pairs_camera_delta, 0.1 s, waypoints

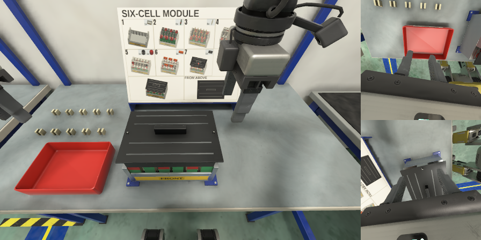R 106 -37 292, 1 66 75, 1 75 -66, 70. L -342 -11 292, 0 66 75, 99 13 -11, 36. Base. Head 0 49. Camera 429, 0 -66 -75

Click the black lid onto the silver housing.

done
